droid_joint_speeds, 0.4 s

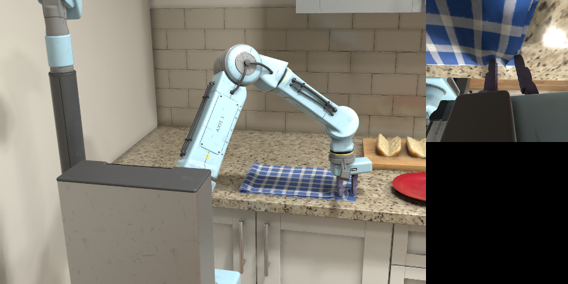R joints 14 33 -40 104 10 57 -101, 420 -342 936, 1 -6 -100, 35 -94 6, 27. Torso joints 460. Base. Camera -974 -385 1541, 91 27 -32, 27 -96 -3

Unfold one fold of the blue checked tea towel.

[-0.06, -0.03, -0.05, -0.15, -0.13, 0.21, 0.11, 0.49, 0.000, 0.000, 0.000, 0.000]
